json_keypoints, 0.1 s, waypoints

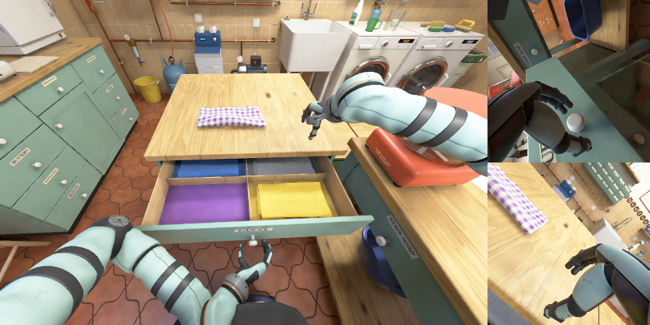R 622 -232 915, 14 0 -99, 99 0 14, 60, tips 12 3 104, 18 75 105, 3 75 105. L 341 -46 699, 91 0 -42, 0 100 0, 51, tips 12 -7 105, 17 -72 105, 3 -71 105. Base. Head -3 34. Camera 224 -6 1235, 64 -4 -77, -5 -100 1
{"right": {"points": [606.1, -232.2, 1034.1, 582.9, -231.8, 909.8, 661.7, -231.8, 920.5], "thumb": [12.4, 3.0, 104.5], "index": [17.9, 75.1, 105.2], "middle": [3.1, 75.2, 105.2]}, "left": {"points": [232.5, -46.7, 749.7, 341.0, -10.5, 698.9, 341.3, -81.9, 698.8], "thumb": [12.5, -7.3, 104.5], "index": [17.5, -71.7, 105.3], "middle": [3.1, -70.9, 104.9]}, "base": [0.0, 0.0, 0.000], "head": [-0.052, 0.600]}

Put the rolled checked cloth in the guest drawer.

{"right": {"points": [606.5, -231.6, 1034.2, 582.7, -231.8, 910.0, 662.1, -231.7, 920.6], "thumb": [12.4, 2.6, 104.5], "index": [17.8, 74.5, 105.2], "middle": [3.2, 74.6, 105.3]}, "left": {"points": [233.6, -47.3, 755.9, 340.7, -10.9, 702.2, 341.0, -82.6, 702.0], "thumb": [12.6, -6.9, 104.5], "index": [17.4, -72.0, 105.3], "middle": [3.2, -71.2, 105.0]}, "base": [0.1, 0.1, 0.000], "head": [-0.052, 0.602]}
